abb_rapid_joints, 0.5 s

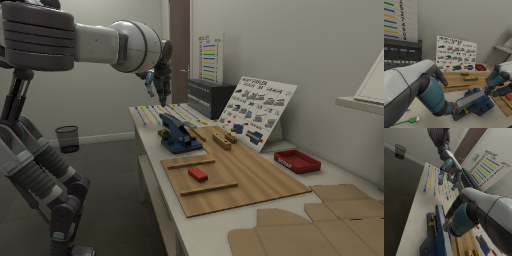R joints 101 62 -84 126 91 -48 -18, 560 -100 185, 5 8 -100, 22 97 9, 1, tips 22 43 153, 24 74 155, 9 55 79. L joints 92 69 -90 142 22 -47 121, 546 83 191, 11 -69 -71, -99 -16 0, 34, tips 21 -20 153, 21 -95 154, 9 -55 93. Torso joints 467. Camera 534 -1143 385, 14 95 -30, 99 -14 0
T_ROB_R: MoveAbsJ [100.9,61.5,-84.4,125.7,90.9,-47.6,-17.5], vmax, fine, tool0;
T_ROB_R: g_MoveTo 1.3;
T_ROB_R: Set_thumb [21.5,42.8,153.1];
T_ROB_R: Set_index [24.0,73.8,154.7];
T_ROB_R: Set_middle [8.6,55.0,79.4];
T_ROB_L: MoveAbsJ [92.2,69.0,-89.5,142.5,21.9,-47.4,121.0], vmax, fine, tool0;
T_ROB_L: g_MoveTo 34.3;
T_ROB_L: Set_thumb [21.1,-20.3,153.3];
T_ROB_L: Set_index [21.4,-95.3,154.5];
T_ROB_L: Set_middle [8.6,-54.6,93.1];
Set_torso [466.6];

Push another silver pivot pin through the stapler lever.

T_ROB_R: MoveAbsJ [96.2,63.4,-85.5,133.7,82.8,-39.8,-29.0], vmax, fine, tool0;
T_ROB_R: g_MoveTo 0.0;
T_ROB_R: Set_thumb [22.6,50.8,151.0];
T_ROB_R: Set_index [25.1,66.1,152.5];
T_ROB_R: Set_middle [8.5,55.0,80.1];
T_ROB_L: MoveAbsJ [92.3,69.0,-89.5,142.5,21.9,-47.5,121.0], vmax, fine, tool0;
T_ROB_L: g_MoveTo 34.5;
T_ROB_L: Set_thumb [21.2,-20.0,153.3];
T_ROB_L: Set_index [20.8,-95.8,154.4];
T_ROB_L: Set_middle [8.6,-54.5,93.1];
